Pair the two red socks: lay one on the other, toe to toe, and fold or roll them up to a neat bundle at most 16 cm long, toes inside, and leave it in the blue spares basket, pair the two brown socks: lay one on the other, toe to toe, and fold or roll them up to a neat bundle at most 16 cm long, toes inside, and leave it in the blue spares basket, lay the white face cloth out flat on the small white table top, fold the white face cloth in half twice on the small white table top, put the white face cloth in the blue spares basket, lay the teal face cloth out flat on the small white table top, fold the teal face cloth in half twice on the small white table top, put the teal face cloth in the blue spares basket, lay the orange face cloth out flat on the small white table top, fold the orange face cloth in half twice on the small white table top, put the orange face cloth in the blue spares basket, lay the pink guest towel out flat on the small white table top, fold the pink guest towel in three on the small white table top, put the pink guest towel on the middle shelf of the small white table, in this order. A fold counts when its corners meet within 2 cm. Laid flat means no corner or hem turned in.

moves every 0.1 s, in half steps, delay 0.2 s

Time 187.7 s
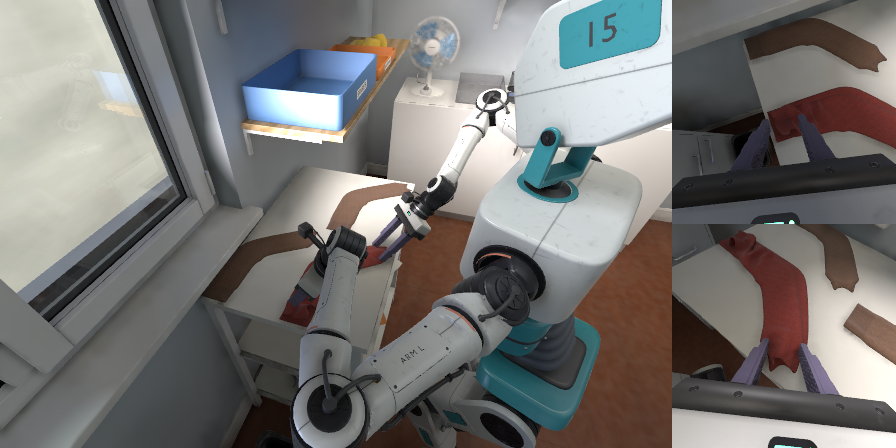C541 R528687432440579488476497597048e613601492 L474669380460589522549500587051e496608287

hold
hold
hold
hold
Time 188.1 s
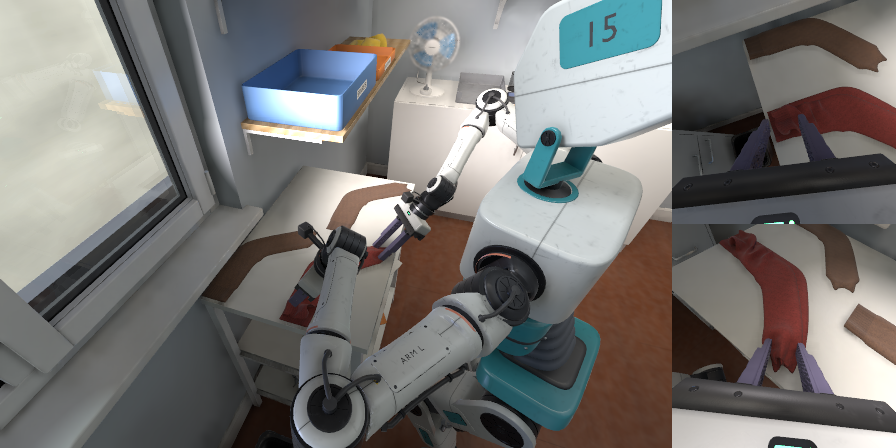C541 R528687432440579488476496597043e612601492 L474669380460589522549501587051e496608287

R502508502502500500490
R502508502502502500490
R502508502500502498495
hold
hold
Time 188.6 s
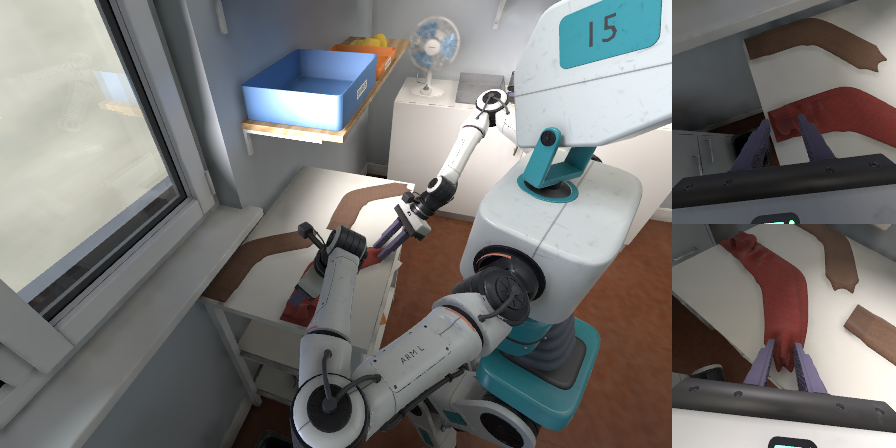C541 R528687432439579489476496597033e613601493 L474669380460589522549501587051e496608287

hold
R502510502502500498490
R502508502502500498490
R502508502502500498495
